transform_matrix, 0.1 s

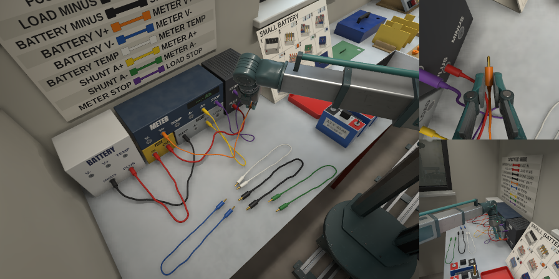R 311 -653 89, -33 -16 -93, -45 89 1, 11. Base. Camera 789 -234 700, -33 -51 -80, -79 61 -6
matrix: -0.829 -0.453 -0.329 0.311 -0.424 0.892 -0.159 -0.653 0.365 0.008 -0.931 0.089; gripper: 0.011
base: 0.000 0.000 0.000

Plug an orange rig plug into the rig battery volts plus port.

matrix: -0.815 -0.480 -0.324 0.315 -0.448 0.877 -0.173 -0.654 0.368 0.004 -0.930 0.153; gripper: 0.000
